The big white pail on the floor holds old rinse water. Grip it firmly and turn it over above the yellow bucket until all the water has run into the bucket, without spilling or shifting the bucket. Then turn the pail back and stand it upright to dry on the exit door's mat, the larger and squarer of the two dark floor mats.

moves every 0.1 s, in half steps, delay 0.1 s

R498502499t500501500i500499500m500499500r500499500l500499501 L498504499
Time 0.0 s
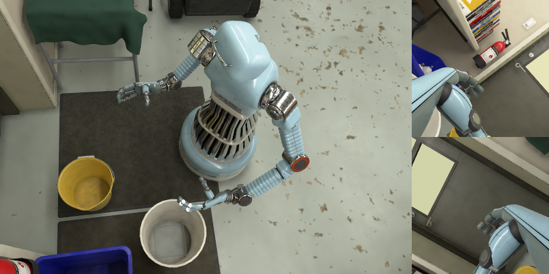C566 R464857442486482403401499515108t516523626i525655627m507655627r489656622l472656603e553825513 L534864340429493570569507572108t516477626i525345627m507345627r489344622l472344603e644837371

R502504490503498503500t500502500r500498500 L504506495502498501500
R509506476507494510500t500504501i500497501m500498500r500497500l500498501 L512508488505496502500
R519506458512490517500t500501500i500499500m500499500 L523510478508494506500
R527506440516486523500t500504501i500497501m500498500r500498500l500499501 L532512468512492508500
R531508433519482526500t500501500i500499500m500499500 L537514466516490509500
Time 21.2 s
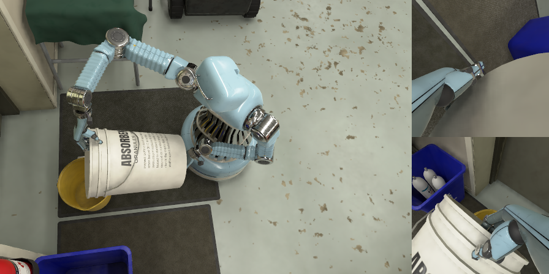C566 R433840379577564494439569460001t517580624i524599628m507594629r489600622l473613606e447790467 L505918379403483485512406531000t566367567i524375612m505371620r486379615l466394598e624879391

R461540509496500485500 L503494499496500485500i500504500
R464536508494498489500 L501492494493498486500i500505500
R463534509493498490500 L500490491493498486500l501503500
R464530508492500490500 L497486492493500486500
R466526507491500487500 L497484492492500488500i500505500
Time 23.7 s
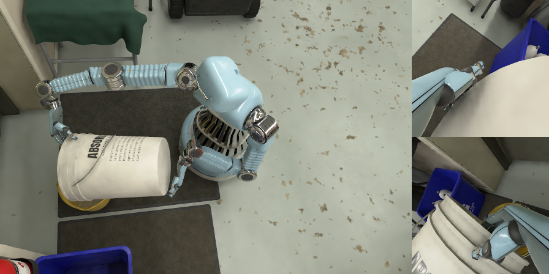C566 R404862391592514464466573441001t517580624i525600628m507594629r489600622l473613606e444819446 L500892354404528499478427564000t566367567i524377613m505371620r486379615l466394598e601880370

L498502499
hold
hold
hold
Ll501501499
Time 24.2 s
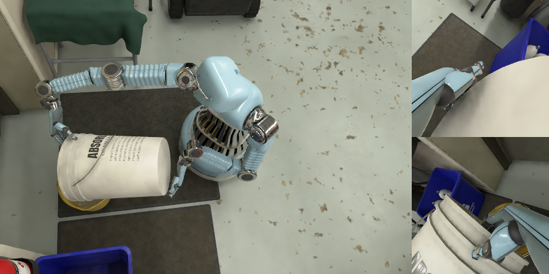C566 R404862391592514465466573441001t517580624i525600628m507594629r489600622l473613606e444819446 L500892354404528499478427564000t566367567i524377613m505371620r486379615l466394598e601880370

hold
hold
R492502498 Li501502499
hold
Ll500501500
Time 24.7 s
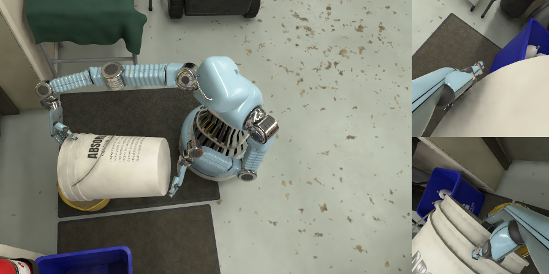C566 R404862391592514465466573441001t517580624i525600628m507594629r489600622l473613606e444819446 L500892354404528499478427564000t566367567i524377612m505371620r486379615l467394597e601880370

hold
Ll500501501
hold
Li500501500l500500501
hold
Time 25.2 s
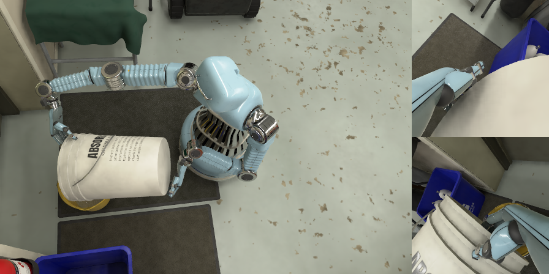C566 R404862391592514465466573441001t517580624i525600628m507594629r489600622l473613606e444819446 L500892354404528499478427564000t566367567i525377612m505371620r486379615l466394598e601880370

hold
Li500502500
hold
Li500502501l500501499
hold
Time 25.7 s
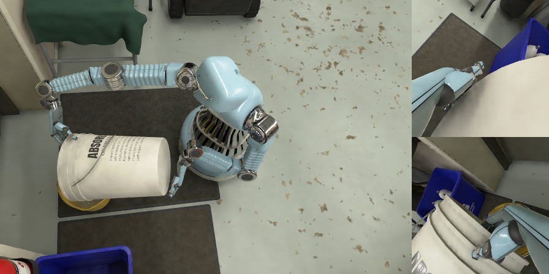C566 R404862391592514465466573441001t517580624i525600628m507594629r489600622l473613606e444819446 L500892354404528499478427565000t566367567i525376613m505371620r486379615l466394598e601880370

Li500503500
hold
Ll500501500
hold
hold
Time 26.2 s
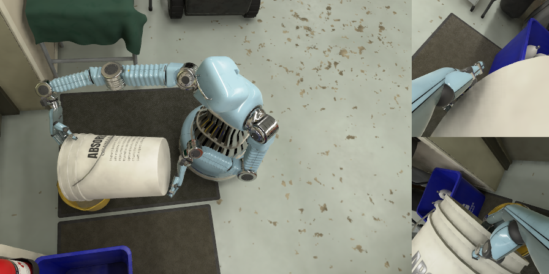C566 R404862391592514465466573441001t517580624i525600628m507594629r489600622l473613606e444819446 L500892354404528499478427564000t566367567i524376613m505371620r486379615l466394597e601880370

hold
hold
Ll501501500
Li499503500
hold
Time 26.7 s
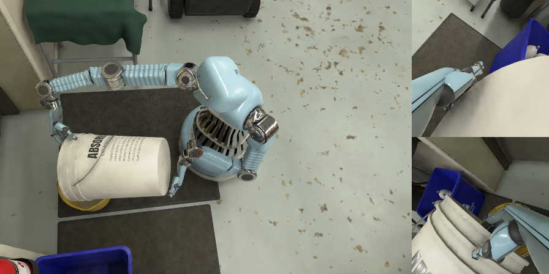C566 R404862391592514465466573441001t517580624i525600628m507594629r489600622l473613606e444819446 L500892354404528499478427564000t566367567i524376613m505371620r486379615l466394597e601880370

hold
Ri499488496m499493497r500499500l500499500 Li500503500
hold
hold
Li501503500
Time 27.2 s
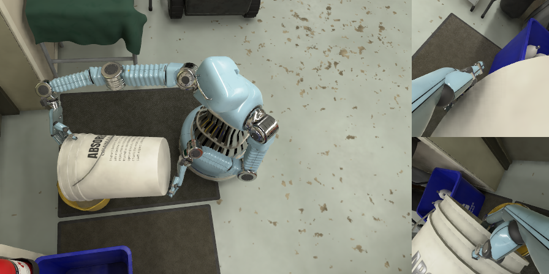C566 R404862391592514465466573441001t518580624i525600628m506594629r489599622l473612606e444819446 L500892354404528499478427565000t566367567i524377613m505371620r486379615l467394597e601880370

hold
Ll500502500
Li500502499
hold
Ll500501500
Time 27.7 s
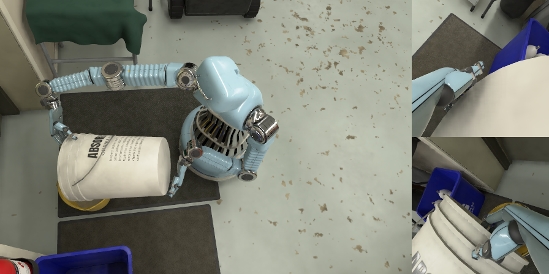C566 R404862391592514465466573441001t518580624i526600628m506594629r489600622l473612606e444819446 L500892354404528499478427565000t566367567i524377613m505371620r486379615l466395598e601880370

hold
hold
hold
hold
Li500501500
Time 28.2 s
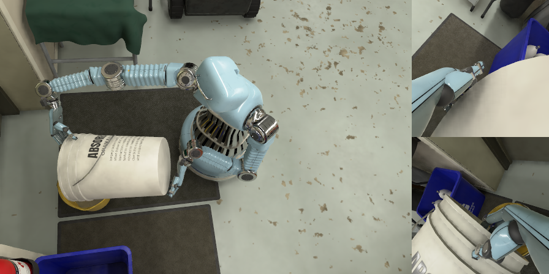C566 R404862391592514465466573441001t518580624i526600628m506594629r489600622l473612606e444819446 L500892354404528499478427565000t566367567i524377612m505371620r486379615l466395598e601880370

hold
Li500501501l500501500
Ll500500499
Ll500500499
Ll500501500
